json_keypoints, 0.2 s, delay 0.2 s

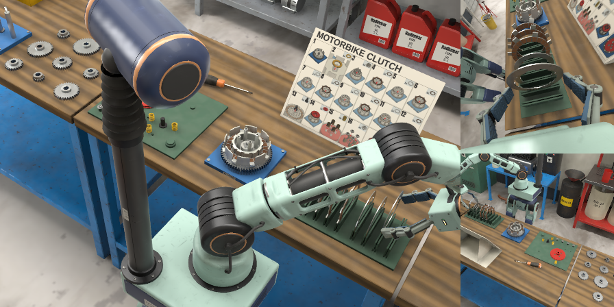R 442 -258 987, 0 71 -71, 100 1 0, 120. Base. Camera -551 -352 2113, 59 36 -72, 56 -83 5
{"arm": {"points": [442.7, -342.8, 1072.4, 372.3, -258.7, 987.2, 512.2, -257.7, 987.3]}, "base": [0.0, 0.0, 0.000]}

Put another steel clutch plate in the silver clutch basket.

{"arm": {"points": [442.9, -328.1, 1156.6, 377.1, -254.6, 1062.2, 507.3, -254.0, 1061.7]}, "base": [0.0, 0.3, 0.000]}
